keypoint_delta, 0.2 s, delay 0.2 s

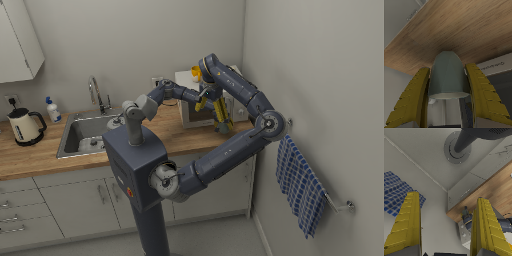R 48 773 1102, 0 100 0, -73 0 68, 110. L 153 1192 1573, 16 87 47, -94 0 33, 74. Camera 2176, -3 61 79, 100 5 0

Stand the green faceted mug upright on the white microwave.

R500500500 L499409491509499497492500501
